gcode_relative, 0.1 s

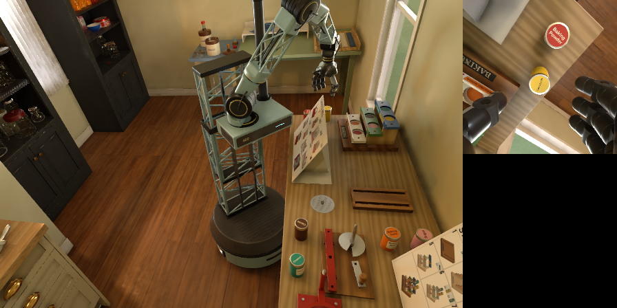R 57 557 222, 0 1 -100, -100 7 0, 88, tips 0 -57 175, 30 54 178, 0 55 178, -30 55 178. Base. Camera 1201 -566 1084, -71 29 -64, 47 87 -12

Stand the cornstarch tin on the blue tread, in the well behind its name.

G91 G1 X-0.5 Y-0.5 Z-3.9 A0.1 B-0.2 C-0.2 S89.3
